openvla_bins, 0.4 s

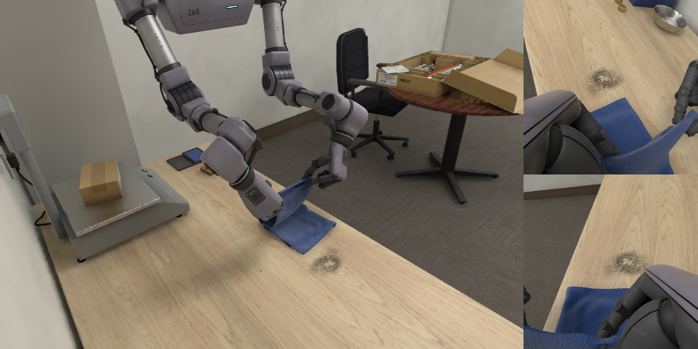R 44 69 921, 32 19 93, 57 74 -35, 1, tips 15 29 124, 20 46 124, 5 45 63, -12 43 56, -28 40 50. L 132 26 990, -75 55 37, -37 -81 46, 1, tips 14 -28 125, 20 -45 124, 5 -45 63, -12 -43 56, -28 -40 51. Base. Camera 649, -7 -86 -51

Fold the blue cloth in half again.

127 103 108 130 130 125 0 128 128 128 128 128 128 128 128 128 128 128 128 128 128 128 132 107 102 130 132 130 0 128 128 128 128 128 128 128 128 128 128 128 128 128 128 128 128 128 128
